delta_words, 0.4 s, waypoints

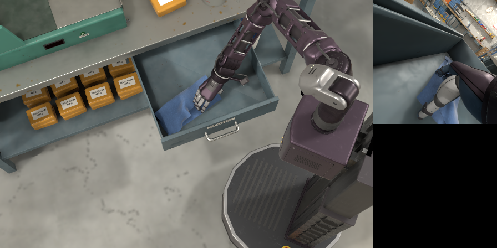R 33 1852 681, 0 100 -1, -71 -1 -70, 81, tips 13 -11 103, 18 89 104, 4 91 105, -11 90 102, -24 88 86. Camera 2571, -3 95 31, 100 3 0

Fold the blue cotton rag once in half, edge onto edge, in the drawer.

R right 1 up 17 tipright 1t500500500i500500500m500496501r500500500l500500500
